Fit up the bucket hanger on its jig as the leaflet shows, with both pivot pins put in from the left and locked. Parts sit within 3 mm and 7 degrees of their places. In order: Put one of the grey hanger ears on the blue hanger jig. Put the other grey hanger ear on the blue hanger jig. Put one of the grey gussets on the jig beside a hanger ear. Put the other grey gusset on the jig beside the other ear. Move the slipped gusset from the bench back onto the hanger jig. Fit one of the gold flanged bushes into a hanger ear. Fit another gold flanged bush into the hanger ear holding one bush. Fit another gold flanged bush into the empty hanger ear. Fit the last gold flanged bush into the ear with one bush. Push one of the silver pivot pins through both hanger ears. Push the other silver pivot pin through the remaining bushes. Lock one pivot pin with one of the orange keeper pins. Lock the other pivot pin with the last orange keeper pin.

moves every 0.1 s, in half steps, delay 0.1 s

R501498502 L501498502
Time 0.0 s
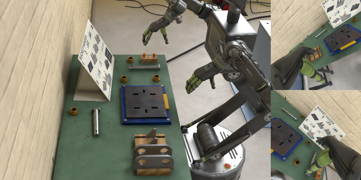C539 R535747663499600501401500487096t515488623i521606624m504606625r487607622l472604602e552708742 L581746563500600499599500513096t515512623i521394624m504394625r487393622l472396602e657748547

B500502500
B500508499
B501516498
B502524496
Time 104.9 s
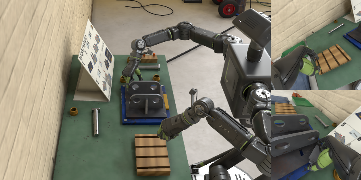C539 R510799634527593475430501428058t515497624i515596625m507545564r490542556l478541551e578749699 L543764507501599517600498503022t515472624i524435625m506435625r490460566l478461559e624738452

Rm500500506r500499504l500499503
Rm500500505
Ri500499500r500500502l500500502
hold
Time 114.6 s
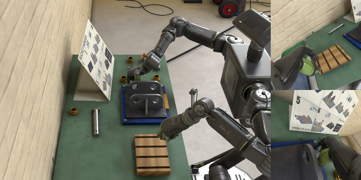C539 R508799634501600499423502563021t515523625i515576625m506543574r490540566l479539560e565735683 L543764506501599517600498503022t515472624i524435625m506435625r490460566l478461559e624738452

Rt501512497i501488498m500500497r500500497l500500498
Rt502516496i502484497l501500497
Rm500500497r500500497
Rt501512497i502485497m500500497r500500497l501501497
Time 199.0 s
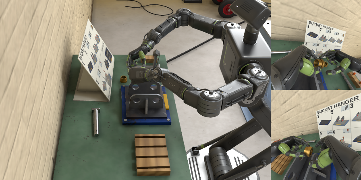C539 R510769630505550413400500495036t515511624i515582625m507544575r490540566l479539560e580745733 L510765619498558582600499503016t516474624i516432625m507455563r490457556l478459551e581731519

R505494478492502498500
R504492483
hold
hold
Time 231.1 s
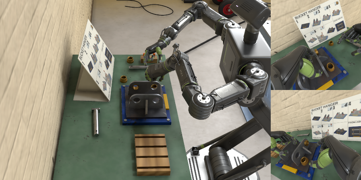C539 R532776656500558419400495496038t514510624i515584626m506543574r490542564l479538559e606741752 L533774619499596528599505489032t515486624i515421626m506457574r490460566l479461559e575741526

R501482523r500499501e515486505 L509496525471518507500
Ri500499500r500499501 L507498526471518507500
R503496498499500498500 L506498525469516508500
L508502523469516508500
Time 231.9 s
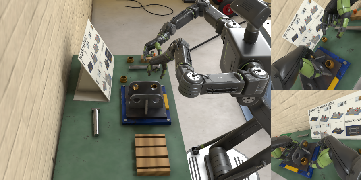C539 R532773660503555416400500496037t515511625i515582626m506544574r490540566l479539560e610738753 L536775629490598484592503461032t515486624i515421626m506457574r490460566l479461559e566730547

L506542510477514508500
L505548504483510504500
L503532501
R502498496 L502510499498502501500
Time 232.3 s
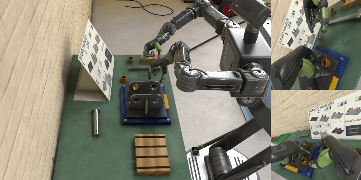C539 R532773660503555416400500496037t515511625i515582626m506544574r490540566l479539560e610738753 L536784631484594470588499453032t515486624i515421626m506457574r490460566l479461559e564730555

hold
hold
hold
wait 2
R502498496 L501498494
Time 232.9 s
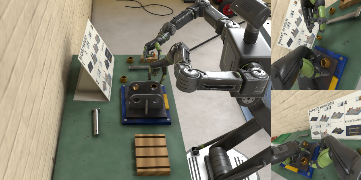C539 R532773660503555416400500496037t515511625i515582626m506544574r490540566l479539560e610738753 L536785631484594470588500452032t515486624i515421626m506457574r490460566l479461559e564731556

hold
hold
hold
L503510501
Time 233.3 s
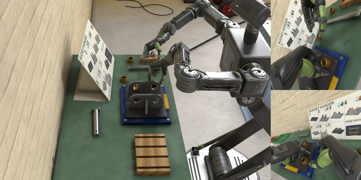C539 R532773660503555416400500496037t515511625i515582626m506544574r490540566l479539560e609738753 L536785630484594470588500452032t515486624i515421626m506457574r490460566l479461559e564731555

L504524502
L503536501
L502540499
L502532499
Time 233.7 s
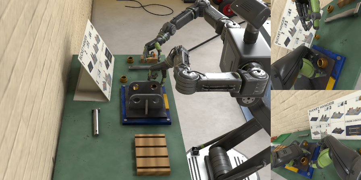C539 R532773660503555416400500496037t515511625i515582626m506544574r490540566l479539560e609738753 L536791631484594470588500452032t515486624i515421626m506457574r490460566l479461559e563734556

L503520498e499506503
Re499494498
hold
R502496496
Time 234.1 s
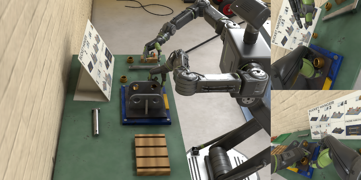C539 R532773660503555416400500496037t515511625i515582626m506544574r490540566l479539560e609738753 L536795631484594470588500452032t515486624i515421626m506457574r490460566l479461559e563736557

L502500499
hold
hold
Lt500494500i500505500
hold
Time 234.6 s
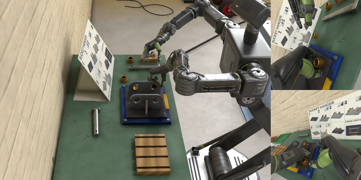C539 R532773660503555416400500496037t515511625i515582626m506544574r490540566l479539560e609737753 L536795631484594470588500452032t515486624i515421626m506457574r490460566l479461559e563736557

Li500505500
Lt500496500i500505500
Lt500496500i500505500
Lt500496500i500505500
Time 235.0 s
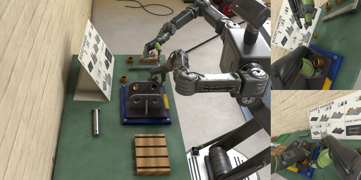C539 R532773660503555416400500496037t515511625i515582626m506544574r490540566l479539560e609737753 L536795631484594470588500452023t515480624i515426626m506457574r490460566l479461559e563736557

Lt500496500i500501500
Lt500496500
Lt500495500
Lt500494498i500509498r500500499
Lt501487496i502516496m500500497r500500497l500500498
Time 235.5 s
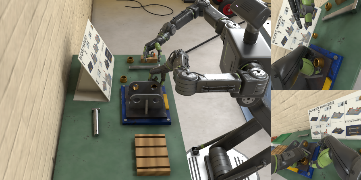C539 R532773660503555416400500496037t515511625i515582626m506544574r490540566l479539560e609737753 L536795631484594470588500452017t515474625i516428626m506457574r490460566l479461559e563736557

Lt501482494i502522493
Li502520494m500500497r500500497l501500497
Lt501481495m500500497r500500497
Li503519495m500500497r500500497l501499498
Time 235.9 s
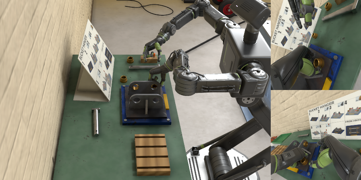C539 R532773660503555416400500496037t515511625i515582626m506544574r490540566l479539560e609737753 L536795631484594470588500452015t515474624i515432625m506457570r490460563l479461557e563736557

Lm500500497r500500497l500500498
hold
L502488499m500500497r500500497l500500498
L502470499
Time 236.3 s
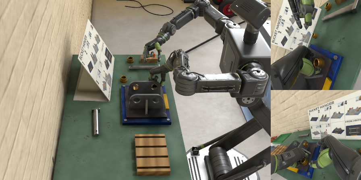C539 R532773660503555416400500496037t515511625i515582626m506544574r490540566l479539560e609737753 L536795631484594470588500452015t515474624i515431625m506456567r491460560l479461554e563736557

L502452499m500500497l500499498
L502438496m500499498r499499498
L502424496504498500500
L500410493512494497500
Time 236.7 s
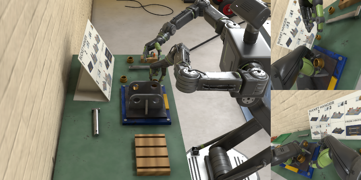C539 R532773660503555416400500496037t515511625i515582626m506544574r490540566l479539560e609737753 L536784631484594470588500452015t515474624i515432625m506456564r490460557l479460552e564731556

L498414489521492496500m500499499r500498499l500499499e512470466
L499430487527490494500e512484456
L499452484531490492500e512504452
L498470482532490491500e512516452
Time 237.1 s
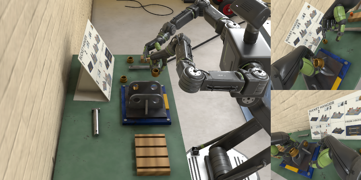C539 R532773660503555416400500496037t515511625i515582626m506544574r490540566l479539560e609737753 L536768629489598486591504458016t515474624i515432625m506455563r490458556l478459551e566726549

L498482482533488493500e514520451
L501488483533488493500
L501490483533488493500
L500492481533488493500
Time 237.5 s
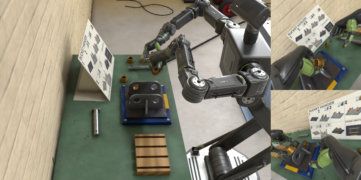C539 R532773660503555416400500496037t515511625i515582626m506544574r490540566l479539560e609737753 L535765627495599510594508468016t515474624i515432625m506455563r490458556l478459551e569730538

L500496481532488491500
L501498483532488491500
R501496487 L501498483533490493500
R504492469 L500498481533488493500
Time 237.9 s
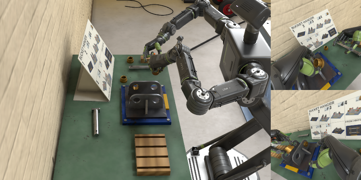C539 R532773660503555416400500496037t515511625i515582626m506544574r490540566l479539560e609737753 L535764624499594534597509479016t515474624i515432625m506455563r490458556l478459551e573737529

R506488446 L500500481533488493500
R507486429 L501500483533490493500
R506484420 L501502483533488493500
R506484420500500500500 L501500483533488493500
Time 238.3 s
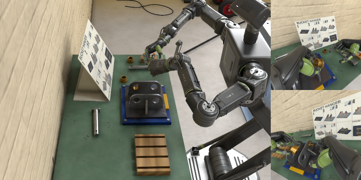C539 R533771647503555417400500496037t515511625i515582626m506544574r490540566l479539560e602736750 L535764622500582557599507489016t515474624i515432625m506455563r490458556l478459551e579746520

R506484427 L502502484533490493500e533528469
R505486442 L502502484533488493500
R504490462 L503502486531490492500
R504494483 L502500489525492494500
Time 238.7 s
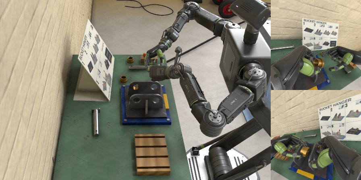C539 R534768633503555417400500496037t515511625i515582626m506544574r490540566l479539560e591738743 L534765619499565576600503499016t514474624i515432625m506455563r490458556l478459551e586753513

L501500494517494496500
L502498499
hold
L502498499500500500500
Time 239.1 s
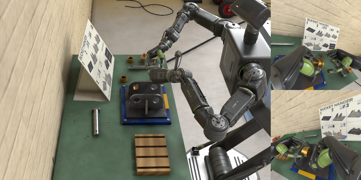C539 R534768632503555417400499496037t515511625i515582626m506544574r490540566l479539560e590739742 L534764618498557582600500503016t514474624i515431625m506455563r490458556l478459551e590757511

hold
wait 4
R503498501 L504496502
hold
hold
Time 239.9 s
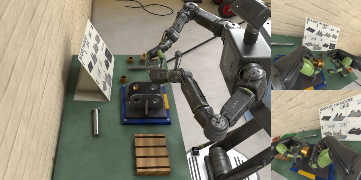C539 R534768632503555417400500496037t515511625i515582626m506544574r490540566l479539560e590739742 L534764619498557582600500503016t514474624i515432625m506455563r490458556l478459551e590757511

hold
R503500491493500500500
R505500482486500500500
R506498477486500500500
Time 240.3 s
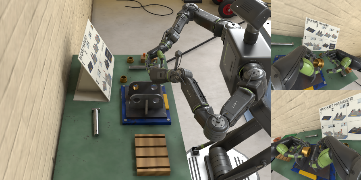C539 R534768631503552415400500496037t515511625i515582626m506544574r490540566l479539560e589740742 L534764619498557582600500503016t514474624i515431625m506455563r490458556l478459551e590757511

R505494475488500500500
R504492476 L502498499
R503492482e487496491
Re492494491
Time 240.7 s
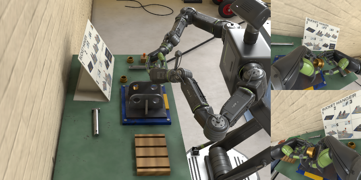C539 R534767626504546411400499496037t515511625i515582626m506544574r490540566l479539560e587745740 L534764619498557582600500503016t514474624i515431625m506455563r490458556l478459551e590757511

hold
hold
hold
Rt500504500i500496500
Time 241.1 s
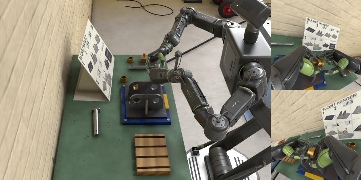C539 R534767625503546411400499496037t515511625i515582626m506544574r490540566l479539560e586744739 L534765618498557582600500503016t514474624i515431625m506455563r490458556l478459551e590756511

hold
Rt500504500i500495500
Rt500504500i500495500
Rt500504500i500494500
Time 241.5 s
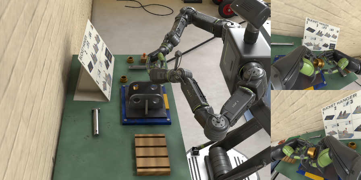C539 R534767625503546411400499496031t515515625i515577626m506544574r490540566l479539560e586744739 L534765618498557582600500503016t514474624i515431625m506455563r490458556l478459551e590756511

Rt500504500i500494500
Rt500504500i500499500
Rt500504500
Rt500504500
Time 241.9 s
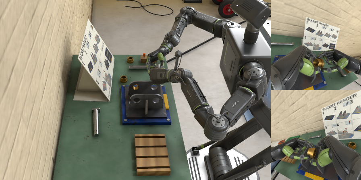C539 R534767625503546411400499496024t516520625i515574626m506544574r490540566l479539560e586744739 L534765619498557582600500503016t514474624i515432625m506455563r490458556l478459551e590756511

Rt500505500
Rt499500500i500498500
R502498499t500509498i501488498m500500499r500500499l500500499
Rt501518495i502478495m500500497r500500497l500500497
Rt502526492i503473492l501500497
Rm500500497r500500497
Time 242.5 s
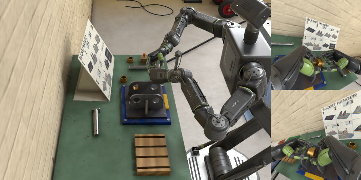C539 R534767625503546411400499496021t515523624i515573626m506544573r490540565l478539558e586744739 L534765618498557582600500503016t514474624i515432625m506455563r490458556l478459551e590756511

Rt502526492i503473491m500500497r500500497l501501498
Ri503473492m500500497l501501498
Rm500500497r500500497l500500498
Rm500500497l500500498
Rm500500497r500501497l500500498 Lt502485496i502514496
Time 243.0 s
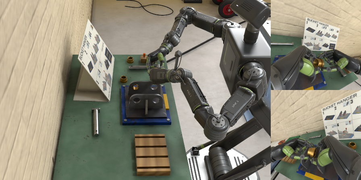C539 R534767625503546411400499496020t515523624i514572625m506544568r490540560l479540555e586744739 L534765619498557582600500503016t514474624i515432625m506455563r490458556l478459551e590756511

Lt501495499i501505499
Rm500501497r500501498l500501498 Lt500501500i500499500
Lt500503500i500497500
L503498501t500505500i500495500
Rr499501499l500501499 Lt500509500i500492500m500501505r500500503l500500503
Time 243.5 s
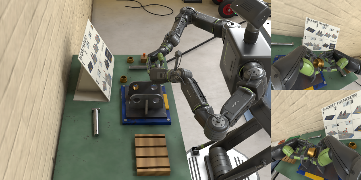C539 R534767625503546411400499496020t515523624i514572625m506544563r490541557l478541552e586744739 L534764618498557582600500503019t514476624i515429625m506455563r490458556l478459551e590756511

Lt501507500i501494500m500502507r500501504l500501503
Lt501504500i501497500m500502507r500502507l501502506
Lm500500506r500500504
Lm500500505r500500504l500500503
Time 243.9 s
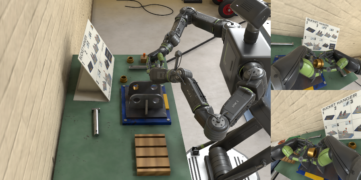C539 R534767625503546411400499496020t515523624i514572625m506545563r490542556l478542551e586744739 L534764619498557582600500503029t515484624i515422625m506457569r490459560l478460555e590756511

Lr500500502l500500502
Lr500500502l500500502
Lr500500502
Lr500501501
Lr500501501
R502498503 L501498497
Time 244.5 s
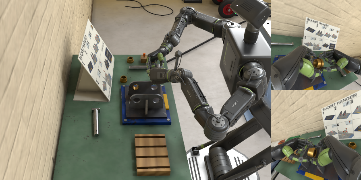C539 R534767625503546411400499496020t515523624i514572625m506545563r490542556l478542551e586744739 L534765619498557582600500503029t515484624i516422625m506457574r490459566l478461559e590756511

R503506519501500502500 L502494484
R501514535506500506500 L500492474497500499500
R500524538513502513500 L488500474486500500500
R501528531519502519500 L475510480476500499500
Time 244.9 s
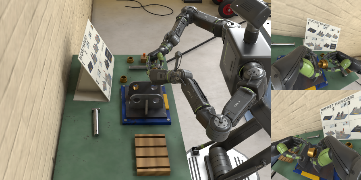C539 R534769630502549413400496496020t515523624i514572625m506545563r490542556l478542551e589744741 L534764615498559581600500503029t515484624i516422625m506457574r490460566l479461559e592755509

R501536523520502520500 L467518490471500500500
R499542517520502520500 L466522496469500501500
R502548506519502519500t501526492i505473492r500501500 L467524497468500499500
R504550495516502518500e492530491 L471528500471498500500
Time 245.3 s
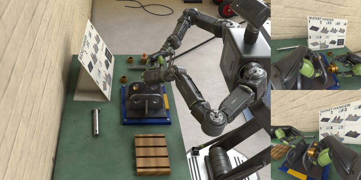C539 R533779635492561422402482496020t515523624i514572625m506545563r490542556l478542551e592748743 L526769612498575566600500503029t515484624i516422625m506457574r490460566l479461559e587751512

R506544491513502513500e491530489 L481536503476498499500
R505534492507500507500e494526490 L492540505481500500500
R503516493503500505500 L497532507487500501500e486500516
Rt505525493 L500528504493500500500
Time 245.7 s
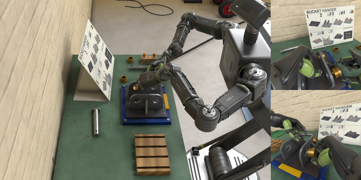C539 R533788634486567427404474495020t512524624i517573626m506545563r490543556l478542551e591754741 L522778612498585552600500503029t515484624i516422625m506457574r490460566l479461559e581751518

L502514503496500500500
Rt506526493
hold
hold
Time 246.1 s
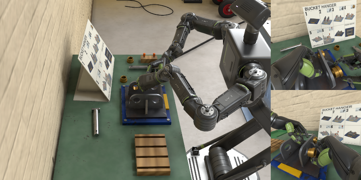C539 R533788634486567427404473495020t513523624i517572626m506545563r490543556l478542551e591755741 L522781613498587550600500503029t515484624i516422625m506457574r490460566l479461559e580751520

hold
R502496499500502500500t505527492i502474492
R504496495499504498500 L502498503
R506496491497504499500 L502498506
